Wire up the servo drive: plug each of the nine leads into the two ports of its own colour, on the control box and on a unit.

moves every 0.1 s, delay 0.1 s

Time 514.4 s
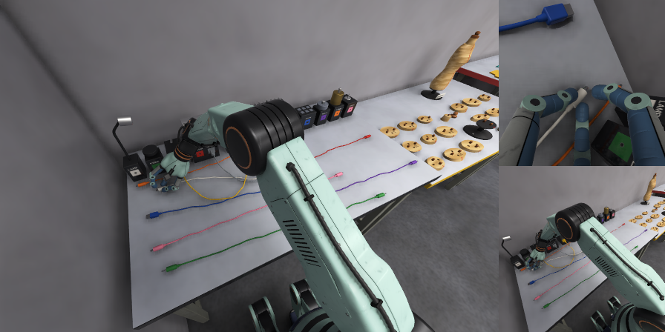C548 R421645355439575474431467565018t500486647i520512647m489507647e505553312

Rt500503498m500497498
hold
hold
R500498500
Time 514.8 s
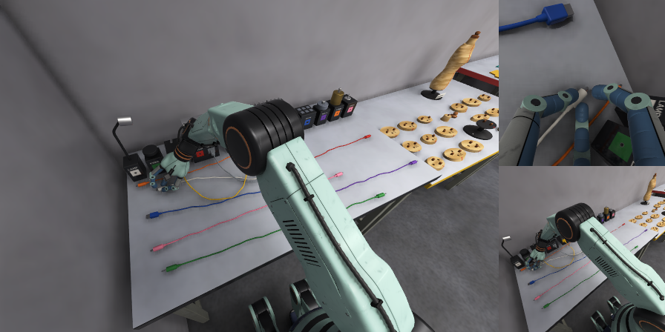C548 R421645355439575474431467565017t500487647i520512647m489506646e505553312

R500496500
R500493499
R500491498t500498501m499502502
R501490493m499503502
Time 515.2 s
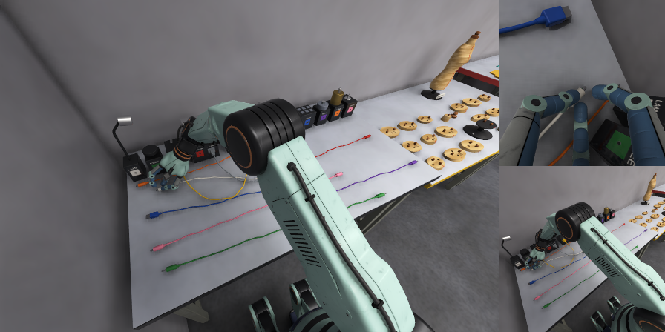C548 R421643354439575474431467565015t500489646i520512647m489504645e506552312

R502492488
R502494485
R502496483
R502497484500501500500
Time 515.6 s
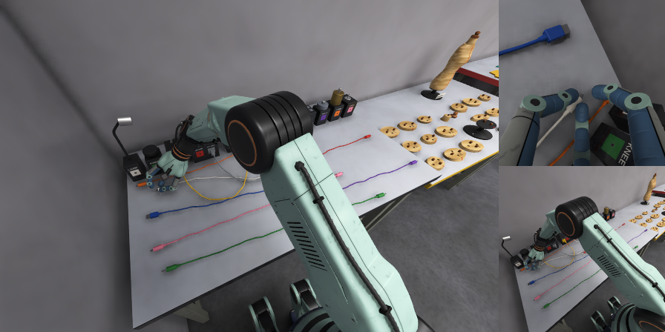C548 R422640350439575474431467565018t500486647i520512647m488507647e507547308

R503499484499502500500
R503500483499502501500
R503500482499502501500
R503500484500502501500
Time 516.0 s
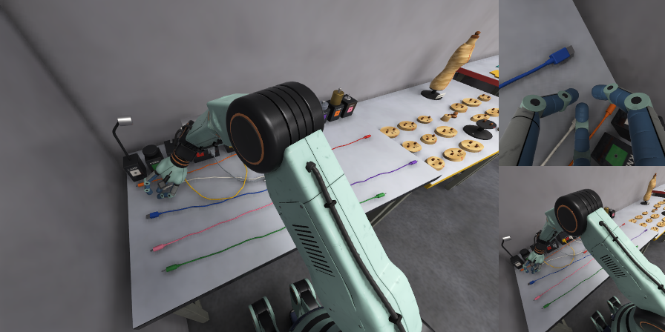C548 R423639342438575475433467567018t500486647i520512647m488507647e509542305

R503501485500502501500
R502501487
R501501490499501500500
R501501493
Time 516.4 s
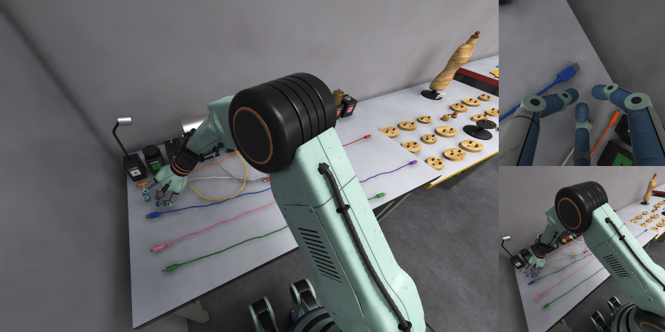C548 R424639336436574477436466569018t500486647i520512647m488507647e510538301

R501502495
hold
hold
hold
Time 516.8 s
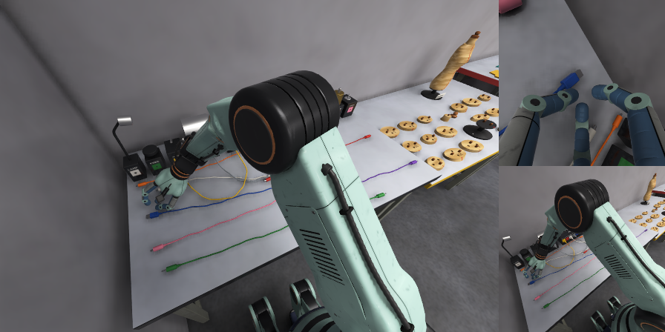C548 R424640334436574477436467569018t500486647i520512647m488507647e510537300

Rt500494500m495503500
hold
Rt500496500
Rm498501500
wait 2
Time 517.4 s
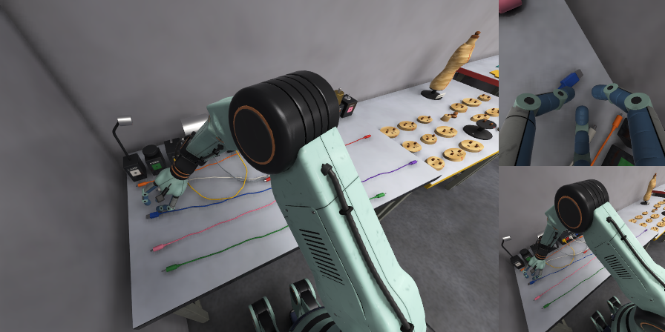C548 R424640334436574477436467569025t500481647i520512647m484510647e510537300

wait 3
R499500502
R499499505501500499500
R499499510501499498500
R497499513501498497500
R496499518502498497500
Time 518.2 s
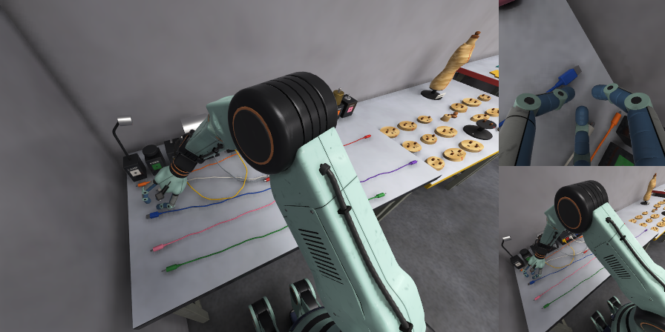C548 R424640336438575477435467568025t500481647i520512647m484510647e510538301

R495499521502497496500
R495499521502497496500
R495499522502498497500
R496501522502499498500
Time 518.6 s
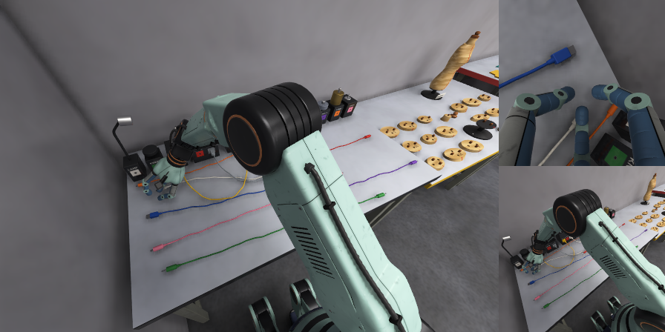C548 R422639344443579476430469565025t500481647i520512647m484510647e507543305

R497503520501499498500
R497503517501498498500
R497504512501498498500
R499505505
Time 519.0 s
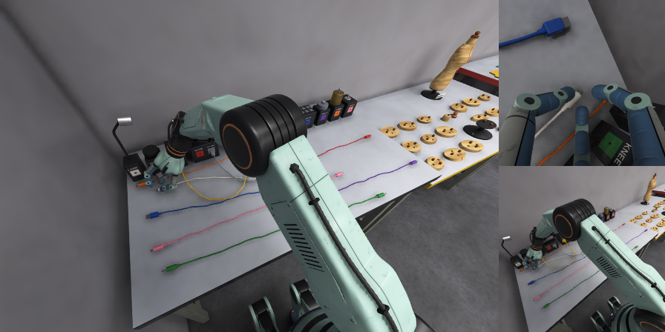C548 R421640353446581476428470562025t500481647i520512647m484510647e505550309

R500505500
R500503499
hold
hold
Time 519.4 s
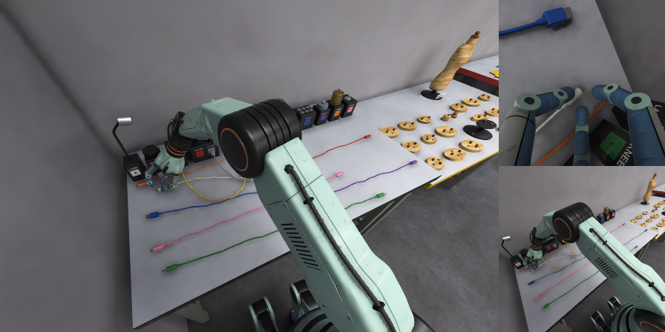C548 R420642354447582476427471562025t500481647i520511647m484510647e504552310

R500501500
hold
R500502500
R501503500500500499500
R501504500
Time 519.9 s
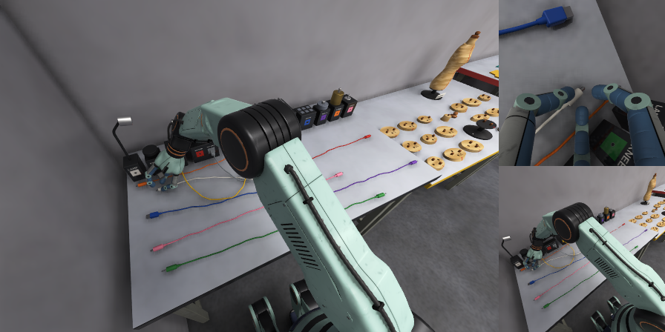C548 R420643354447582476427471562025t500481647i520511647m484510647e504552310

R501504499
R501504499
R500503500
R500503501
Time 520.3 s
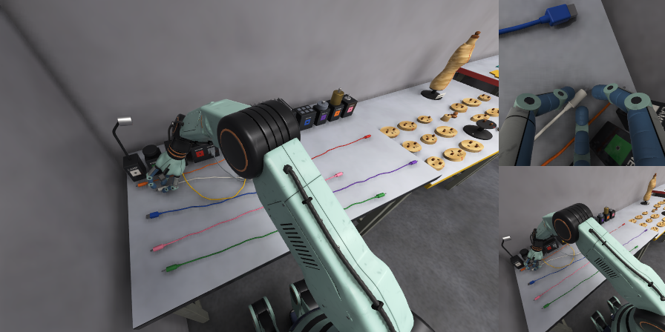C548 R421644354448582476427471562025t500481647i520511647m484510647e503553310

R501502500
hold
hold
hold
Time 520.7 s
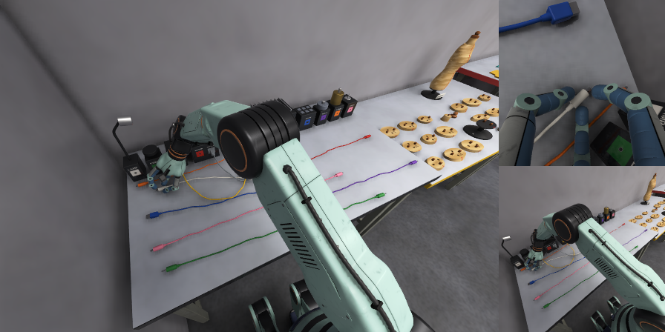C548 R421645354448582476427471562025t500481647i520511647m484510647e503553310

R499500500
R498499500
hold
R499499500
hold
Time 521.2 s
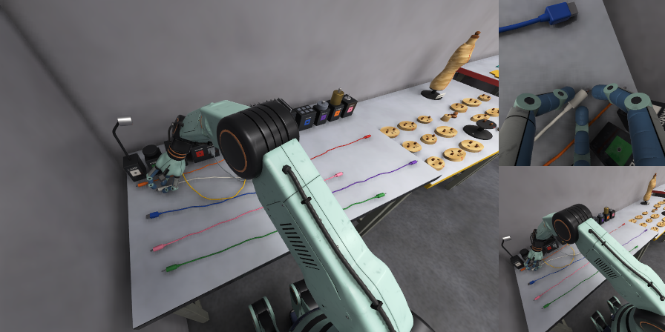C548 R421645354448582476427471562025t500481647i520511647m484510647e503553310

hold
Rt500502500m501499500
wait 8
R500501500
hold
R500501500
R501501500
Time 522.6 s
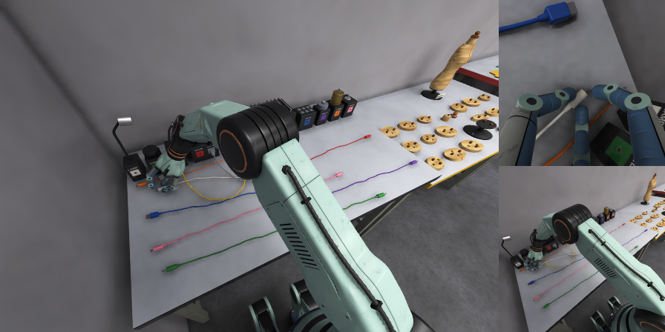C548 R420645354448582476427471562023t500483647i520511647m485509647e503553310

hold
hold
hold
Rt500503500m504498500
hold
